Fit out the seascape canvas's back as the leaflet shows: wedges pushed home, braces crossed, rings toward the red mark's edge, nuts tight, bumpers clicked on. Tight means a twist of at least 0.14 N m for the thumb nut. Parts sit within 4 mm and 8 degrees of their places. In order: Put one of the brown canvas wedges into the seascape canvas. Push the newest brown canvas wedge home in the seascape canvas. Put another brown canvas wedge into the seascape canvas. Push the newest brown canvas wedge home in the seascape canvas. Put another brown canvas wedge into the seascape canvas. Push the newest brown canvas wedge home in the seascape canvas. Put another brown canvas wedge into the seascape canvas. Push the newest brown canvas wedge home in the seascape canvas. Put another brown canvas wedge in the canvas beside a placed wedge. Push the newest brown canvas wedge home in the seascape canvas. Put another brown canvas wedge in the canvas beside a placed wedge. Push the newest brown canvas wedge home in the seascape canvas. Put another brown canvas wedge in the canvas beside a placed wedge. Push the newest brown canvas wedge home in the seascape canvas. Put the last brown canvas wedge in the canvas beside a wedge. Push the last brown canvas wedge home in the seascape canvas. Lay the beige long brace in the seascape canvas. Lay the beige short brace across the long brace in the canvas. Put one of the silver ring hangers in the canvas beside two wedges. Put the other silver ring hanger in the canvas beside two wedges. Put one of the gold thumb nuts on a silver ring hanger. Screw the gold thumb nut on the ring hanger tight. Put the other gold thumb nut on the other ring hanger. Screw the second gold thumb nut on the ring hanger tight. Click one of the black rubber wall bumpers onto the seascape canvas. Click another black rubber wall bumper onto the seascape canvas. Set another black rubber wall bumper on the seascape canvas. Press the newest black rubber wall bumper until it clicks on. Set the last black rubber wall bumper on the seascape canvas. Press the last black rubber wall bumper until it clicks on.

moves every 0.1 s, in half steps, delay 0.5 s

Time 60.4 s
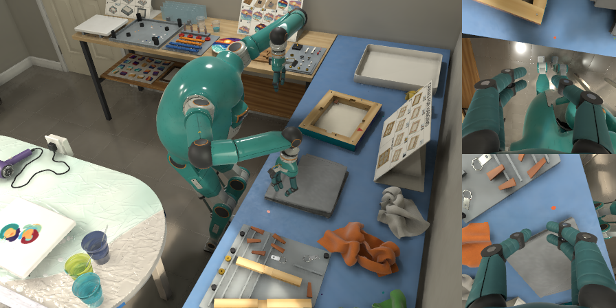C542 R530769500490599493437499577024t500479646i512520646m488520647e464707484 L537742632500600500466500406040t500529646i512472647m488472647e565696700

R484516451501576507500
R484520448501568507500
R484530448500552506500
R483540446500534503500
R484542451500518500500
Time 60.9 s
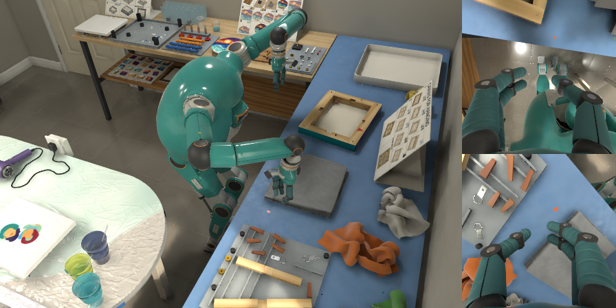C542 R528771493484599497475499597026t500478646i512521646m488521647e463708484 L537742632500600500466500406040t500529646i512472647m488472647e565696700

R486540459
R491532471
R494520481
R497508490
hold
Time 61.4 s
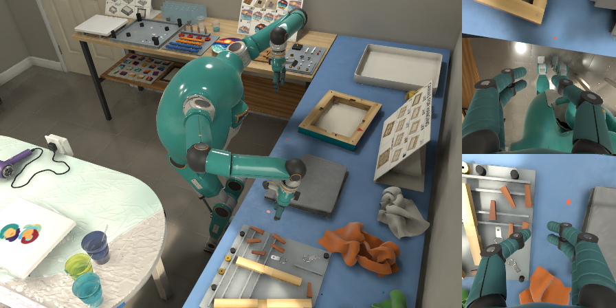C542 R524778479480598509531498595026t500478646i512521646m488521647e462711483 L537742632500600500466500406040t500529646i512472647m488472647e565696701

hold
hold
R501514502500498500500
R501528502e510500502
R500538500501498502500e510506499
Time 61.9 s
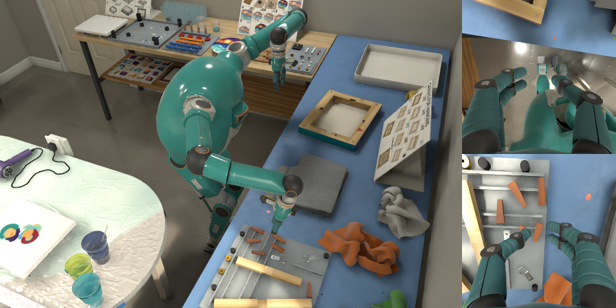C542 R521785471480598509534498594026t500478646i512521646m488521647e462713483 L537742632500600500466500406040t500529646i512472647m488472647e565696700

R503540500e510512499
R500534500500498500500
R500522500
R500514500
R500508500
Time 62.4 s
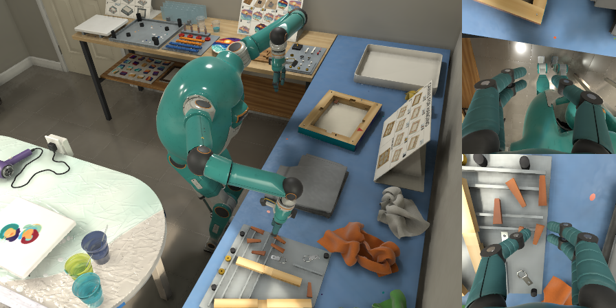C542 R521790471480598509533498594026t500478646i512521646m488521647e462713483 L537742632500600500466500406040t500529646i512472647m488472647e565696700

R500504500
hold
hold
Rt500505500i500496500m500496500
Rt500506500i500495500m500495500
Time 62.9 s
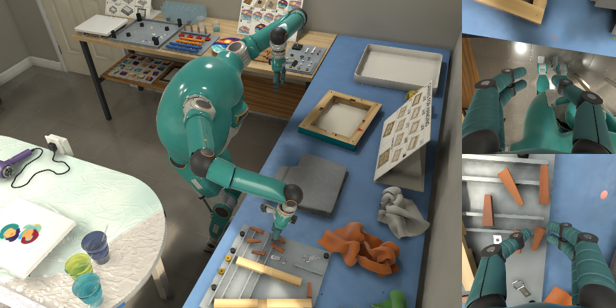C542 R521797471480597509532498595026t500478646i512521646m488521647e464716483 L537742632500600500466500406040t500529646i512472647m488472647e565696701

Rm500495500
Rt500506500i500495500m500495500
Rt500506500i500495500m500495500
Rt500506500i500495500m500495500
Rt500506500i500495500m500495500
Rt500506500i500495500m500495500
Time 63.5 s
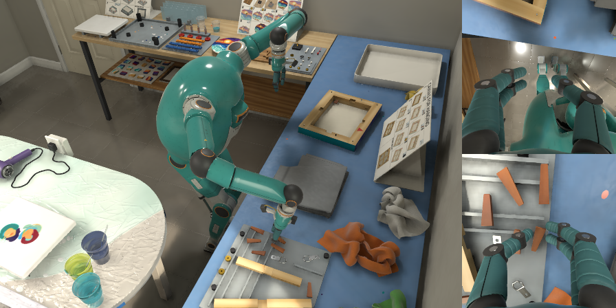C542 R521797471480598509532498595018t500482646i512518646m488517647e464716483 L537742632500600500466500406040t500529646i512472647m488472647e565696701

Rt500505500i500495500m500499500
Ri500495500
Rt500501499i500499500m500498499
Rt500504498i500498499m500494498
Rt500505497i500498498m500493498
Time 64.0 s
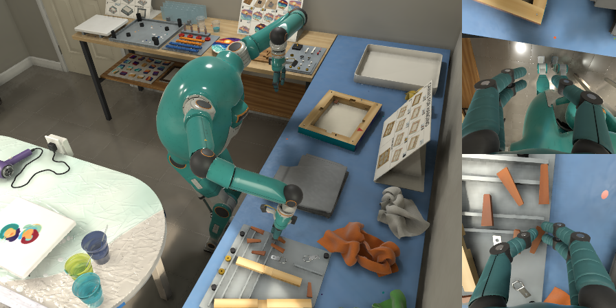C542 R521797471480598509532498595004t500491646i512511647m488512647e464716483 L537742632500600500466500406040t500529646i512472647m488472647e565696701

Rt500506497
Rt500507497i500498499
R500500500i500498499m500493497
R500496500t500509496m500492497
R501482502i500498499
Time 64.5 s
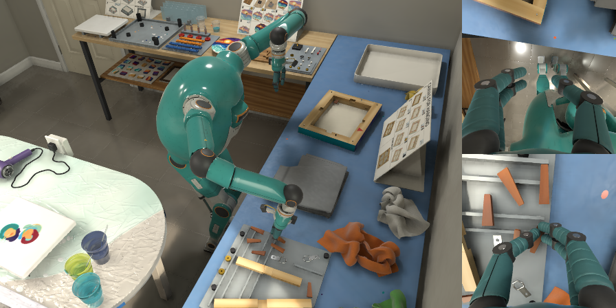C542 R521797471480598509532498595000t500494646i512506646m488511647e464716483 L537742632500600500466500406040t500529646i512472647m488472647e565696701

R503464503500496500500t500505498i500500501m500494498
R506454510500486500500t500503498i500501500m500495498
R514450522500472500500
R522456539502456499500
R534468552502438499500
R540480563502424499500
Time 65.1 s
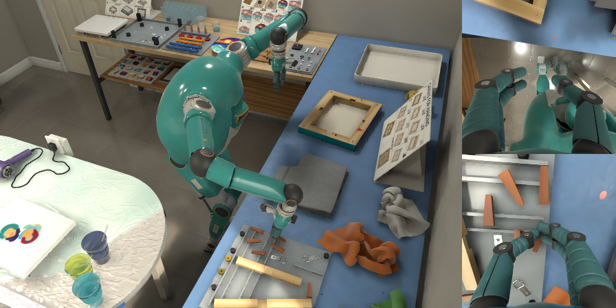C542 R521795472480597509532498595000t500495645i512505645m488511647e464715483 L537742632500600500466500406040t500529646i512472647m488472647e565696701

R542486567502420499500
R543488569502418499500
R544488570502416499500e538496507
R541490570502416499500t500504499i500499500m500494498e538492510
R541490570504416499500t500505498
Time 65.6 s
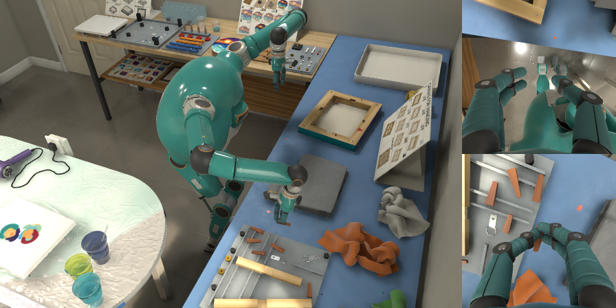C542 R526783480479598502497497600000t500495645i512506645m488511647e465712484 L537742632500600500466500406040t500529646i512472647m488472647e565696701

R543488569504416499500t500506497i500498499m500493497
R542490567503418500500t500507497i500497499m500492497
R543488569503416500500t500508497
R542488567503416500500t500508496i500496499m500490496
R542488567503416500500t500508496e538496517
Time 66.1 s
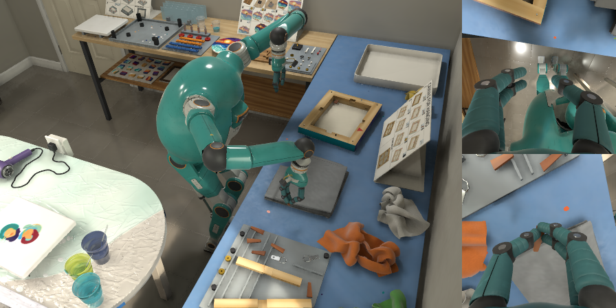C542 R538780499485598488427497568000t500495645i512506645m488511647e476712486 L537742632500600500466500406040t500529646i512472647m488472647e565696700

R542490567504416502500e541496520
R543490569504416502500e542502522
R542488567503416500500e541502523
R542488567501416502500e545502528
R542488567501416502500e543500529
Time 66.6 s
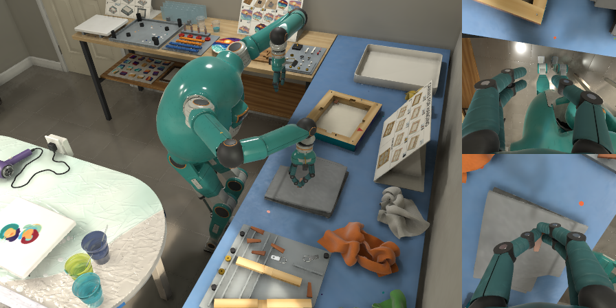C542 R550776518497598483400496493000t500495645i512505645m488511648e487713490 L537742632500600500466500406040t500529646i512472647m488472647e565696700

R542490567503416503500t500507497i500498499m500491496
R543488566501416504500t500506497i500499499
R539490561500422503500
R535490557500428500500m500492497
R526492543500444500500t500503499i500501501m500494498
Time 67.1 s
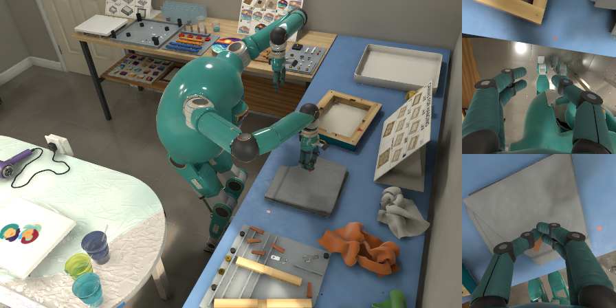C542 R562773537508599487437496423000t500495645i512504645m488511648e499713496 L537742632500600500466500406040t500529646i512472647m488472647e565696700

R518496527501464502500
R510498515500480500500
R504500507500492500500
hold
hold
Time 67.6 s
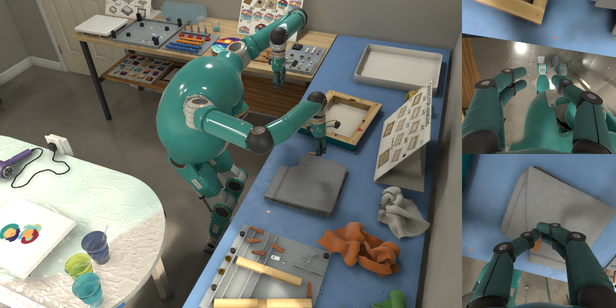C542 R573770555512599496507495400000t500495645i512505645m488511648e511714506 L537742632500600500466500406040t500529646i512472647m488472647e565696700

B501501501
B506505508
R502500499 B513513519
B520521529
B523523532
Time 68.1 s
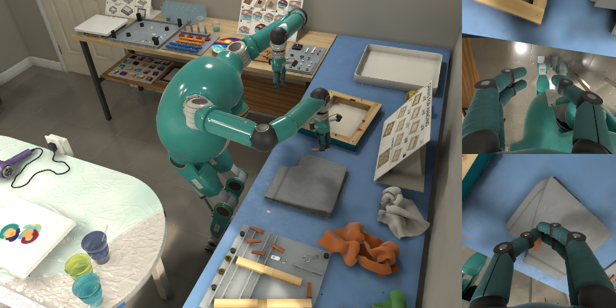C542 R575770559512599498526495403000t500495645i512506646m488511647e514714509 L537742632500600500466500406040t500529646i512472647m488472647e565696700

B520520528
B512511516
hold
hold
hold
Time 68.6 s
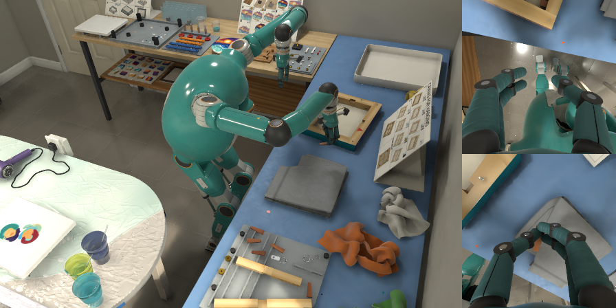C542 R587770571513599499532495405000t500495645i512506646m488511647e526714515 L545742642500600500473500404040t500529646i512472647m488472647e567696709

hold
hold
hold
hold
R504500507500490500500
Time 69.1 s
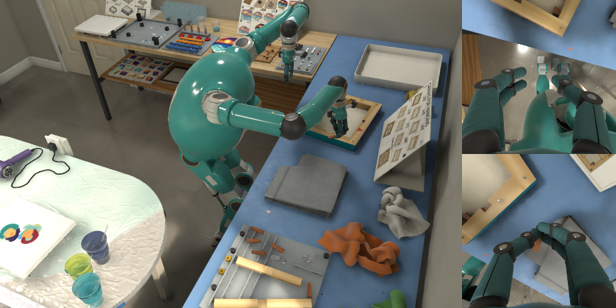C542 R595770578513599500535495407000t500495645i512506646m488511647e539714522 L549742647500600500477500403040t500529646i512472647m488472647e569696719

R510502518498478501500
R516504534497462503500
R522506547495448504500
R528506558495434504500
R530506563495424504500
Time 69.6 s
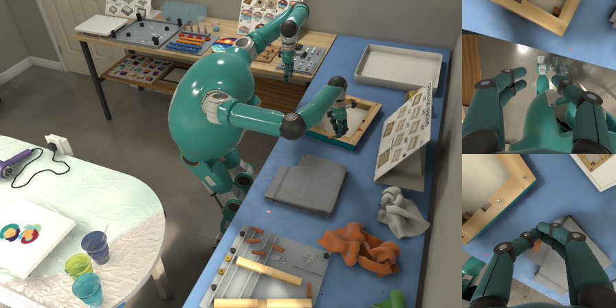C542 R595770578513599500536495407000t500495645i512506646m488511647e539714522 L549742647500600500477500403040t500529646i512472647m488472647e569696718

R532508568494418502500
R533508569493420501500t500504498
R533514566493428501500
R530520563494440500500
R527532559497456500500
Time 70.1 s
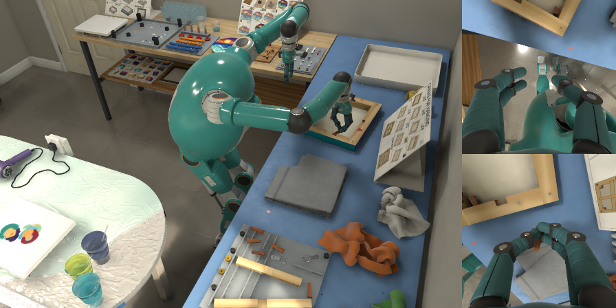C542 R601771590509600502575494434000t500495645i512506646m488511647e546716531 L549742648500600500477500403040t500529646i512472647m488472647e569696718

R525540555499472498500t500503498
R523544546500488497500
R518540537
R512530526
R509518516499500498500
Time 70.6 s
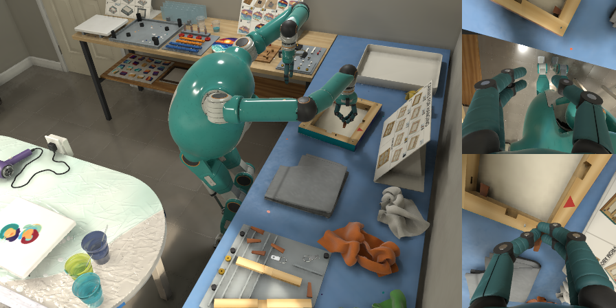C542 R609775609507600501600493495000t500495645i512506646m488511648e554719552 L549742648500600500477500403040t500529646i512472647m488472647e569696718

R505510506
hold
R500500500
hold
R500500500
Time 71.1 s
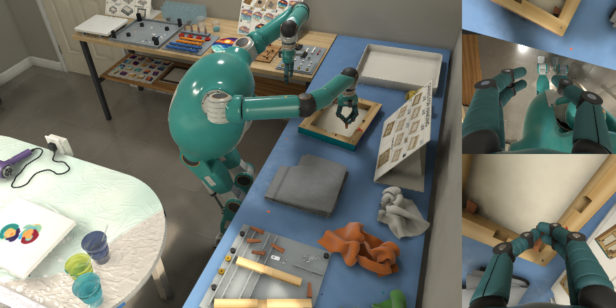C542 R614785620507600502600493504000t500495645i512506646m488511648e556725566 L549742648500600500477500403040t500529646i512472647m488472647e569696718

R499508498
R495520497498500501500
R492534494494500502500
R489542493494498502500
R491536492496498501500
R495526491497500500500
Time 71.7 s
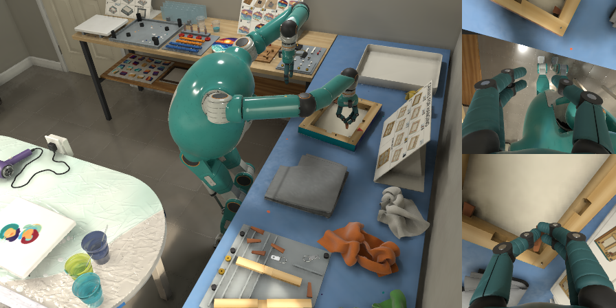C542 R614786620508600501600492504000t500495645i512506646m488511648e556725568 L549742648500600500477500403040t500529646i512472647m488472647e569696718

R499516493
R499508496
R500502497
R500500500498500501500
hold
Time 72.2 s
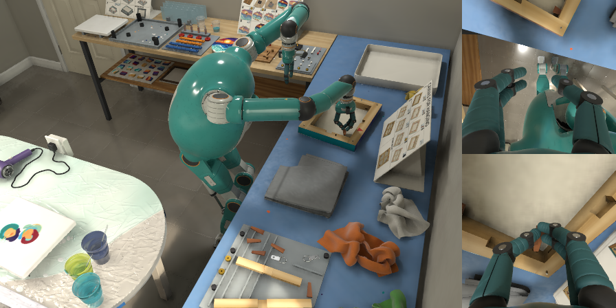C542 R612795618506600497600494505000t500495645i512506646m488511648e556729568 L549742648500600500477500403040t500529646i512472647m488472647e569696718

hold
R500500497
R500502494
R500504494
R500504494
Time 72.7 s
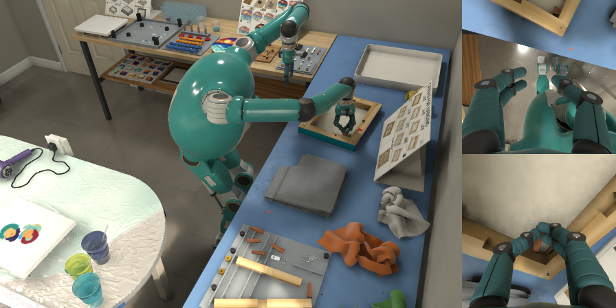C542 R612797618506600497600494505000t500495645i512506646m488511648e556730567 L549742648500600500477500403040t500529646i512472647m488472647e569696718

R499504496
R499506496
R499506496
R499504496
R500504497
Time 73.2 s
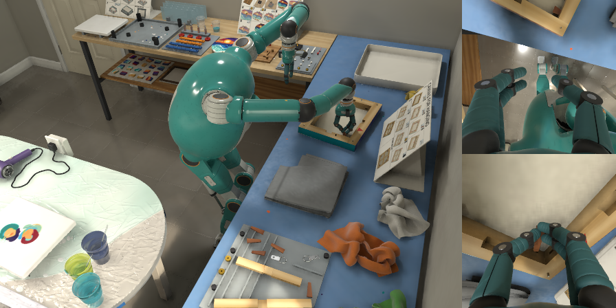C542 R612798617506600497600494505000t500495645i512506646m488511648e556730567 L549742648500600500477500403040t500529646i512472647m488472647e569696718

R500504497
R499504496
R499502496501500502500
R499500496504500499500
R499498496506500498500
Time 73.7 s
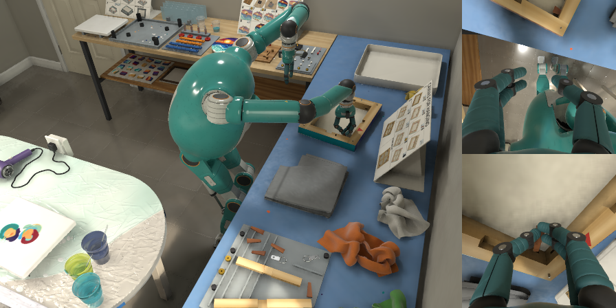C542 R612799615506600497600494505000t500495645i512506646m488511648e556731565 L549742648500600500477500403040t500529646i512472647m488472647e569696718

R499498496504500499500
R499498498503500500500
hold
hold
hold
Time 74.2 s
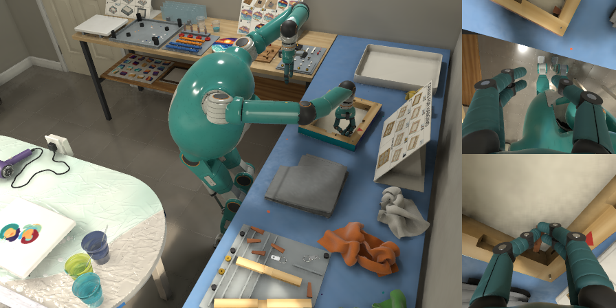C542 R612799614506600499600494505000t500495645i512506646m488511648e555732564 L549742648500600500477500403040t500529646i512472647m488472647e569696718

R500500497503500500500
R499498496504500499500
R499496496504500499500
R499496496506500500500
R499498496506500500500
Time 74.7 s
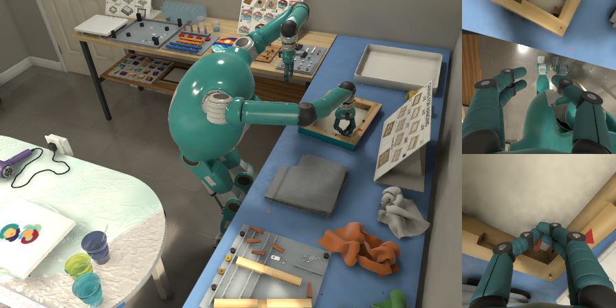C542 R612799614506600500600494505000t500495645i512506646m488511648e555732561 L549742648500600500477500403040t500529646i512472647m488472647e569696718

R499498496504500499500
hold
hold
R500500500
hold
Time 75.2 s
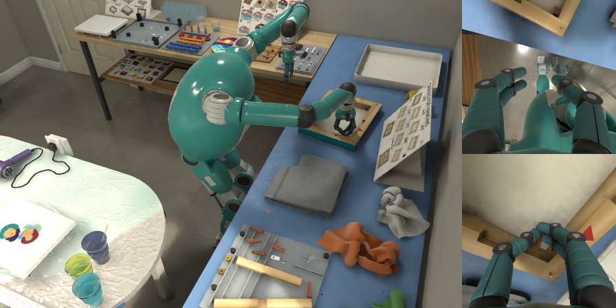C542 R611798613507600505600493504000t500495645i512506646m488511648e555732558 L549742648500600500477500403040t500529646i512472647m488472647e569696718

Rm500495498
Rt500500499i500502500m500497498
R499500498t500495500i500505500m500501498
Rt500491501i500508501m500503500
Rt500491501m500504500
hold
Rt500498500
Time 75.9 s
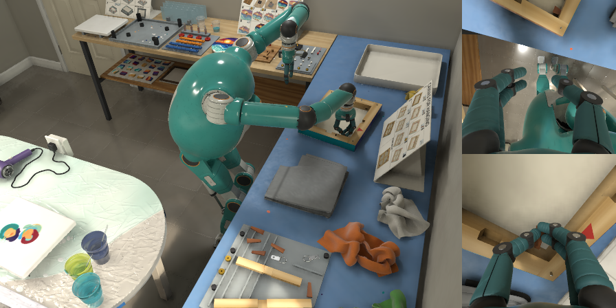C542 R611798613507600506600492504000t500495645i512506646m488511647e555732557 L549742648500600500477500403040t500529646i512472647m488472647e569696718

hold
R500500503
R500500506
R499500508498500501500
R501500517497500505500
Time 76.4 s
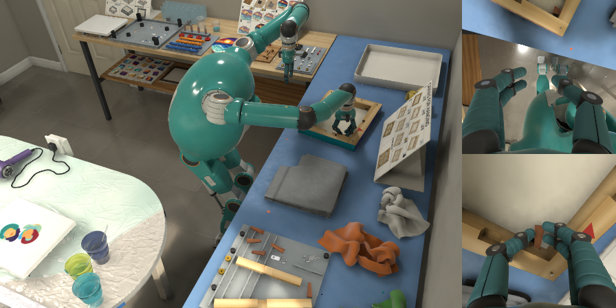C542 R611798612507600506600492504012t500485646i512514647m488514646e554732556 L549742648500600500477500403040t500529646i512472647m488472647e569696718

R502500524495500510500
R502502524494500508500
R500504524495500507500
R493508516
R488510508
R489508499
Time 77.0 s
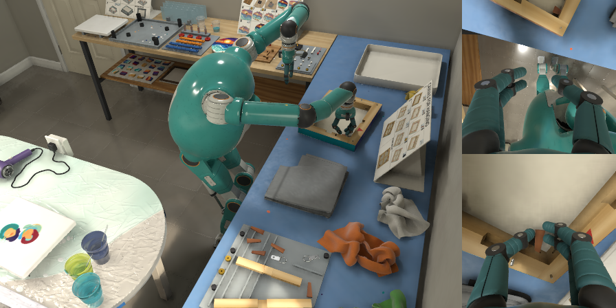C542 R611798615504600504600495504012t500485646i512514647m488514646e555732560 L549742648500600500477500403040t500529646i512472647m488472647e569696718

R493504495
R499500493
R502496493
R505494490
R505496490
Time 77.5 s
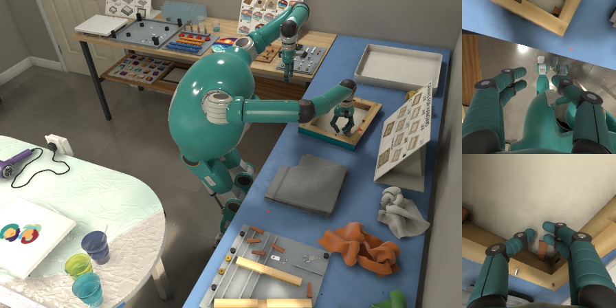C542 R609800620500600501600500504012t500485646i512514647m488514646e556733568 L549742648500600500477500403040t500529646i512472647m488472647e569696718

R506498492
R507500496
R507502499
R505500503
Rm500501501
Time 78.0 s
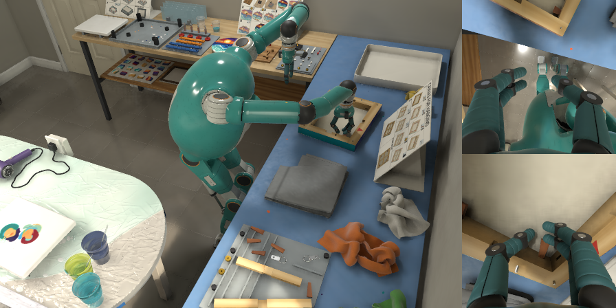C542 R610799618500600502600500504012t500485646i512514647m488514646e555732566 L549742648500600500477500403040t500529646i512472647m488472647e569696718

R501500502
hold
hold
R497502505
R494504508
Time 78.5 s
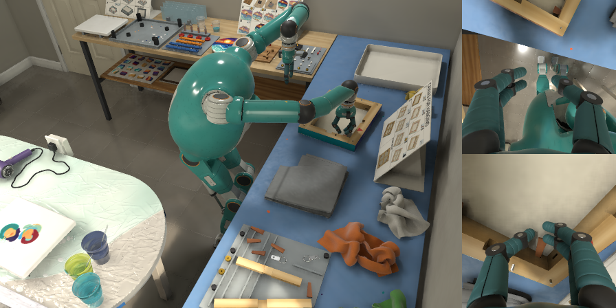C542 R611799617500600502600500504012t500485646i512514647m488514646e556732567 L549742648500600500477500403040t500529646i512472647m488472647e569696718

R492506509
R492506506498498501500
R493502501
R496500493500500500500
R501500489
R504500489
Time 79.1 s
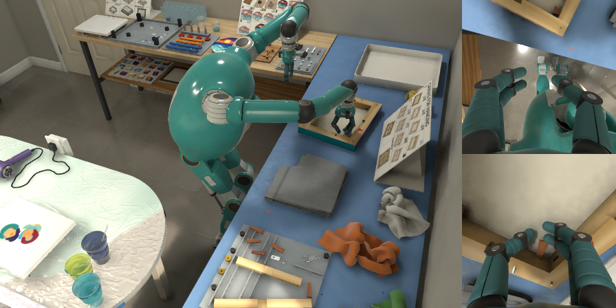C542 R610800618500600502600500504012t500485646i512514647m488515647e556733567 L549742648500600500477500403040t500529646i512472647m488472647e569696718

R504500489
R502500487m500499499
R500500487
R498500486
R498500488
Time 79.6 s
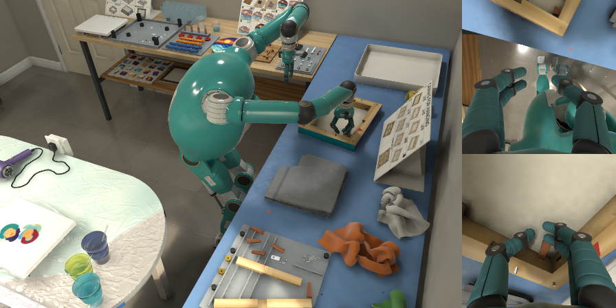C542 R610800617500600501600500505012t500485646i512514647m488515647e555733566 L549742648500600500477500403040t500529646i512472647m488472647e569696718

R499500493
hold
Rm500499500
hold
R499500498
